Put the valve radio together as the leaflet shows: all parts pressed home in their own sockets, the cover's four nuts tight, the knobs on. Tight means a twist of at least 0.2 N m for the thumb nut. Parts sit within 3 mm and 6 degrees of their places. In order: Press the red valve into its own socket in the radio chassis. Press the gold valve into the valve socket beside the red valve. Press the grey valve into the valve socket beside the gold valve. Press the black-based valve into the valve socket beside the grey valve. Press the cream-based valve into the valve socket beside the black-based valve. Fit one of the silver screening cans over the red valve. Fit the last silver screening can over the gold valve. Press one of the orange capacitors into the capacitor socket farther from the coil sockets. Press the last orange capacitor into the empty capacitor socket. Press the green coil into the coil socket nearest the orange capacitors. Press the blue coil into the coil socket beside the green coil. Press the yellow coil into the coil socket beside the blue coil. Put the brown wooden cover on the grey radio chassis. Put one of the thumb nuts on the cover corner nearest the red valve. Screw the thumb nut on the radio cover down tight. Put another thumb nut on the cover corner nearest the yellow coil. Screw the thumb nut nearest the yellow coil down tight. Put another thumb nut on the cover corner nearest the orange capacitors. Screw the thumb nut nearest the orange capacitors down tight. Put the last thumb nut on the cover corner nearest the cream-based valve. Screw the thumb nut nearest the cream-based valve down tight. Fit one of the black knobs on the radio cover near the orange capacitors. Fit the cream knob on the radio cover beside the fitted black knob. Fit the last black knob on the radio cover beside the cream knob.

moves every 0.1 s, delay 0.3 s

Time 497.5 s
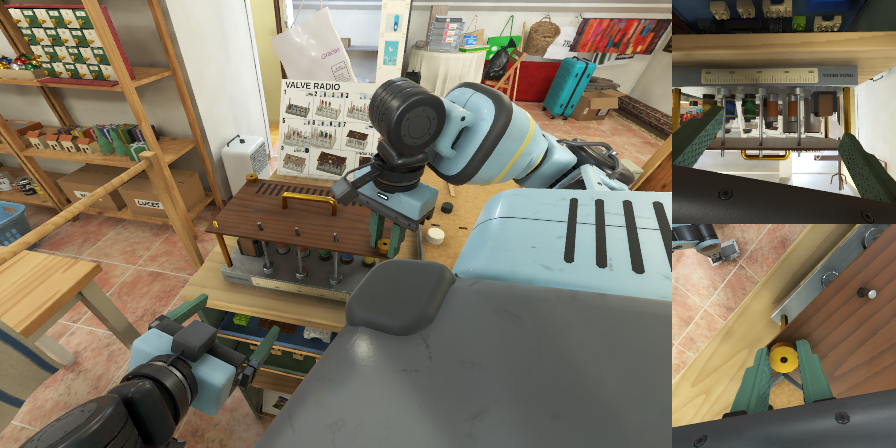C540 R525582332500600500431500572025e597554342 L469593308521545587408480533110e405559204 E445540

hold
hold
hold
hold
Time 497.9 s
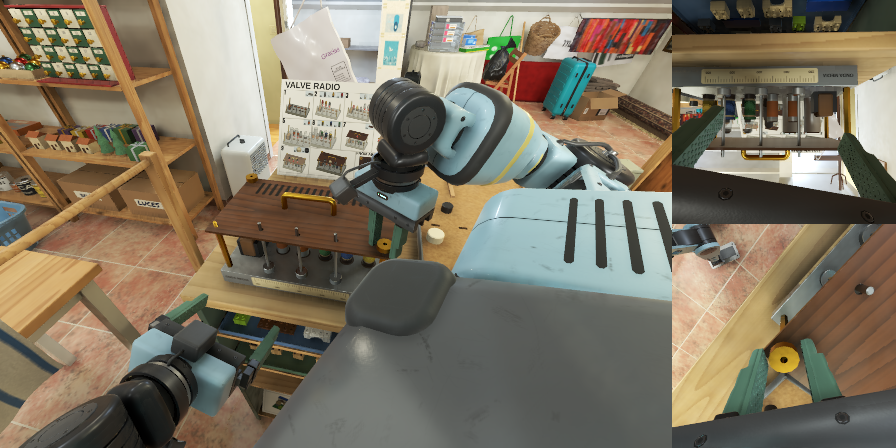C540 R525582332500600500432500573039e597554342 L469593308521545587408480533110e405559204 E445540

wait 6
R500500500500493500500
R500500500500481500500
R500500500500472500500
R500500500500469500500
R500500500500469500500
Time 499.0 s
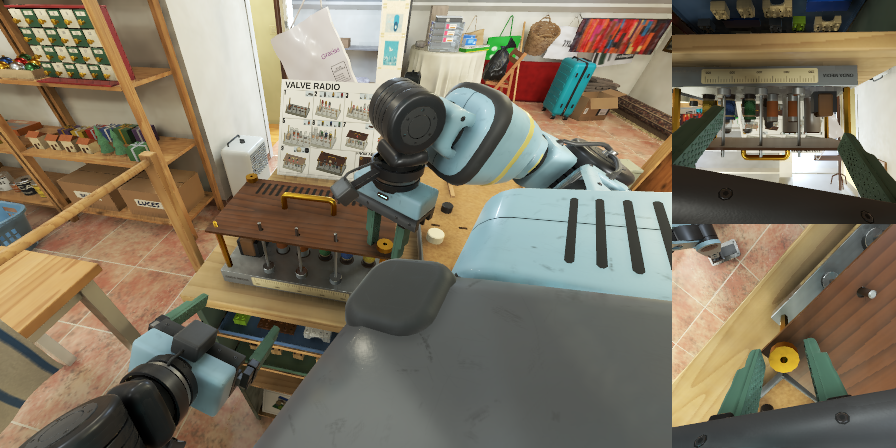C540 R525582332500600500426500568039e597554342 L469593308521545587408480533110e405559204 E445540

R500500500500469500500
R500500500500469500500
R500500500500469500500
R500500500500469500500
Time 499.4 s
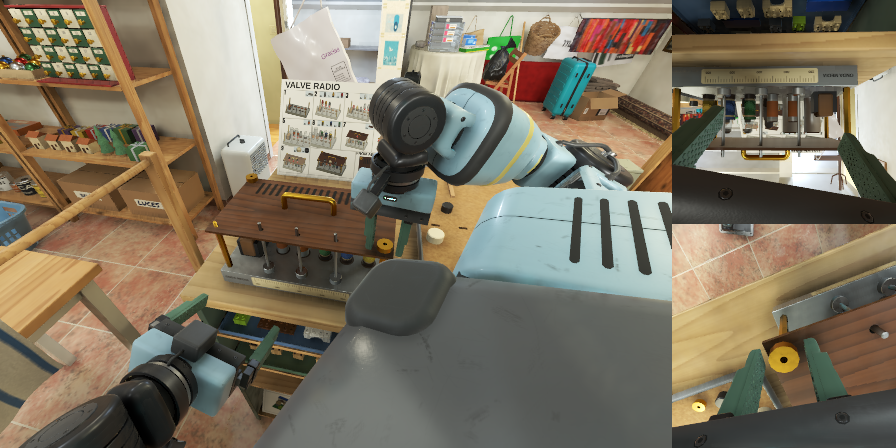C540 R525582332500600500404500528039e596555342 L469593308521545587408480533110e405559204 E445540

R500500500501468500500
R500500500501468500500
R500500500500469500500
R500500501500469500500
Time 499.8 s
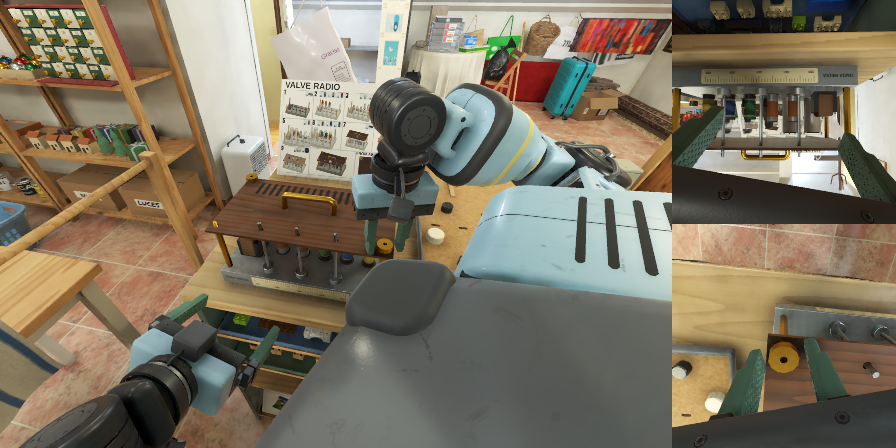C540 R525582332500600500402500482039e596555342 L469593308521545587408480533110e405559204 E445540

R500500501500469500500
R500500500500469500500
R500500500500469500500
R500500500500469500500
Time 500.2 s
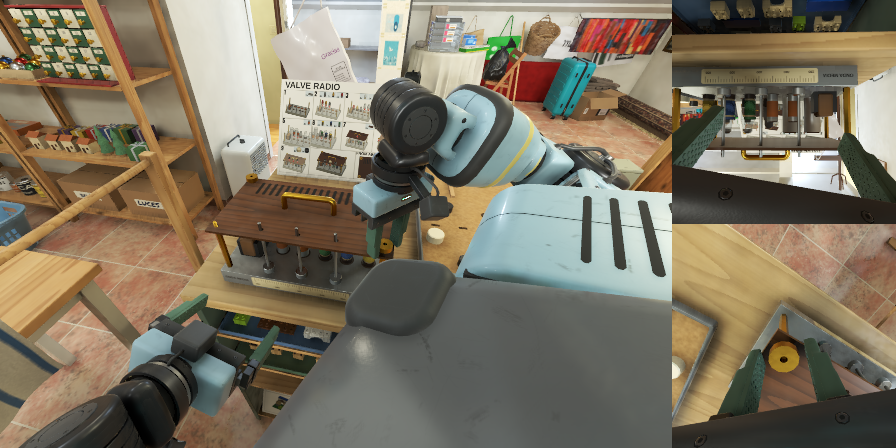C540 R525582332499600501420500440039e596556342 L469593308521545587408480533110e405559204 E445540

R500500500500469500500
R500500500500469500500
R500500500501469500500
R500500499501469500500
